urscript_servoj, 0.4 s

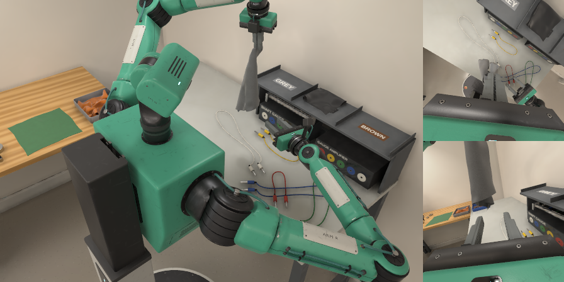R joints 64 49 -73 121 127 -11 -51, 524 -1 1114, 22 98 -2, 98 -22 -3, 40. L joints 132 29 -95 89 115 -104 82, 554 133 1349, 19 8 -98, 37 -93 0, 2. Torso joints 643. Base. Camera -308 -653 1891, 49 59 -64, 77 -64 0
servoj([1.1120, 0.8533, -1.2671, 2.1078, 2.2182, -0.2005, -0.8967]) # right
rq_move(162) # right
servoj([2.3044, 0.5076, -1.6528, 1.5531, 2.0039, -1.8234, 1.4351]) # left
rq_move(251) # left
set_torso([0.643])
set_base([0.000, 0.000, 0.0000])

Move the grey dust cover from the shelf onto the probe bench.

servoj([1.2127, 0.8322, -1.3929, 2.1318, 2.1748, -0.0902, -0.8292]) # right
servoj([2.3672, 0.4735, -1.7404, 1.5266, 2.0583, -1.8141, 1.5978]) # left
rq_move(255) # left
set_torso([0.641])
